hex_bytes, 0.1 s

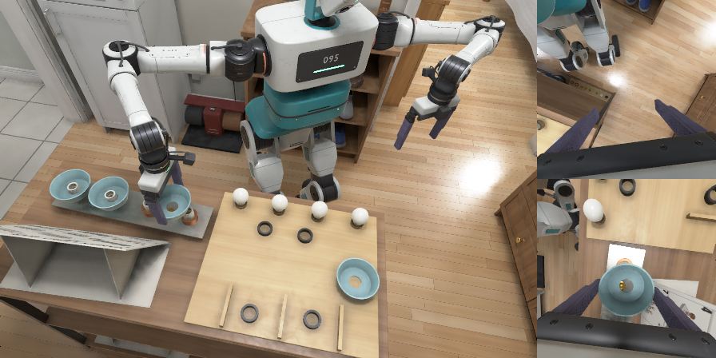R -250 809 529, 0 100 0, -20 0 -98, 115. L 498 772 760, 0 100 0, 93 0 37, 128. Base. Camera 935, 3 79 61, 100 -3 0

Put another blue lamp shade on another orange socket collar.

6E77D380A8008008002E3800800800800800800000800800800
